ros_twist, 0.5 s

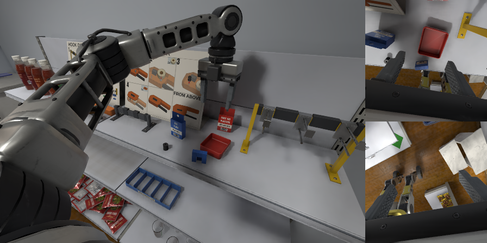R 389 -384 245, 0 0 -100, 0 -100 0, 110. L 510 267 175, 1 0 -100, 10 -100 0, 72. Base. Head 41 32. Camera 108 58 379, 64 55 -53, 65 -76 0

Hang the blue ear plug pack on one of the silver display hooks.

right_twist: {linear: {x: 0.000, y: 0.000, z: 0.000}, angular: {x: 0.00, y: 0.00, z: 0.00}}
right_gripper: {position: 0.110}
left_twist: {linear: {x: -0.056, y: 0.207, z: -0.046}, angular: {x: 0.00, y: 0.02, z: -0.10}}
left_gripper: {position: 0.072}
cmd_vel: {linear: {x: 0.000, y: 0.000}, angular: {z: 0.000}}
head: {pan: 0.00, tilt: 0.00}
